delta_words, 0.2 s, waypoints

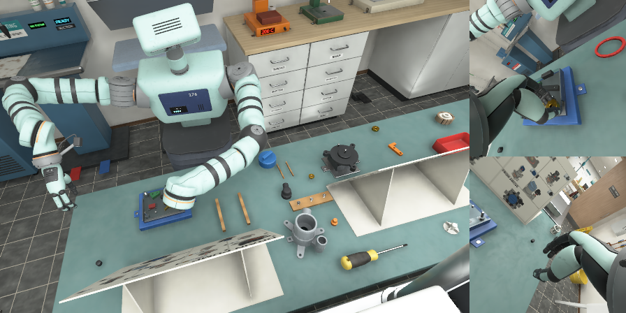R -519 584 400, -1 100 0, 25 0 -97, 35, tips 12 16 105, 18 63 105, 3 63 106. L -236 680 429, -1 100 1, 71 1 -70, 15, tips 16 -24 104, 15 -52 104, 4 -51 105. Base. Camera 738, -6 74 67, 100 8 0

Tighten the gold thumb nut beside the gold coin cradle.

R right 0 tipaway 0 close 1t500500500i500500500m500500500 L left 1 near 1 tipaway 0 close 15t497464481i501522489m500514493 B500500500
